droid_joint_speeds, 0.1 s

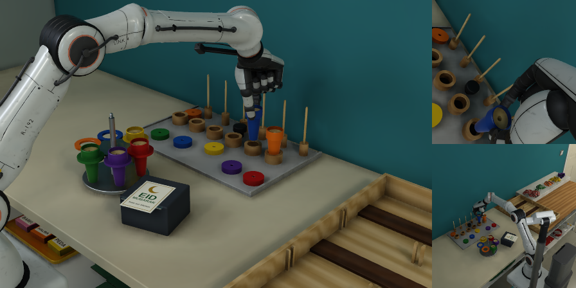R joints 10 35 65 11 56 -65, 824 -55 143, 7 -7 -100, 90 44 3, 22, tips 22 37 176, 22 96 178, 9 63 90, -14 59 80, -31 59 73. Torso joints 426. Base. Camera -351 -1011 779, 66 61 -44, 68 -73 0

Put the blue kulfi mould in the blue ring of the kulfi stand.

[0.00, -0.02, 0.02, 0.00, 0.00, 0.00, 0.95, 0.000, 0.000, 0.000, 0.000, 0.000, 0.000, 0.000, 0.000, 0.000, 0.000, 0.000, 0.000, 0.000, 0.000, 0.000, 0.000, 0.000, 0.000, 0.00]
